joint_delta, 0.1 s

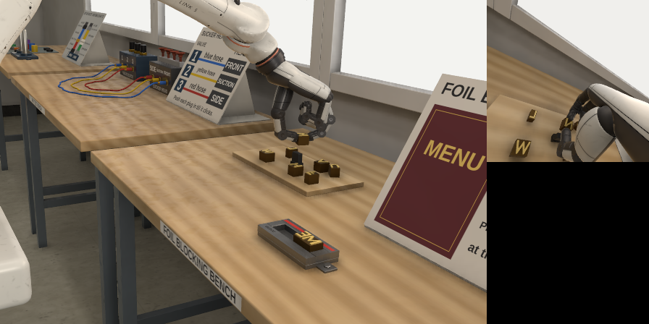R joints -6 31 83 -41 39 38, 810 37 72, 4 -2 -100, 94 -35 5, 9, tips 24 44 154, 25 86 157, 9 64 89, -15 60 80, -31 59 73. Torso joints 425. Camera 52 -937 393, 50 81 -29, 86 -52 3

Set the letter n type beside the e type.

R540443572558452428491t501507498i501493497m500500500r500500499l501499501
